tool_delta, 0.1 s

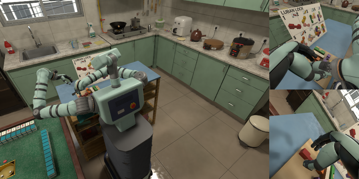R -508 844 1004, -1 99 13, -67 -10 74, 38, tips 12 14 104, 18 65 105, 4 65 105. L -534 692 978, 70 70 -13, 0 -18 -98, 38, tips 12 -14 104, 18 -64 105, 3 -65 105. Base. Camera 927, -1 62 78, 100 1 0

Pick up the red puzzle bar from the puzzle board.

R500508509504496500501t500500500i500500500m500500500 L540456496492495522501t500500500i500500500m500500500 B500500500
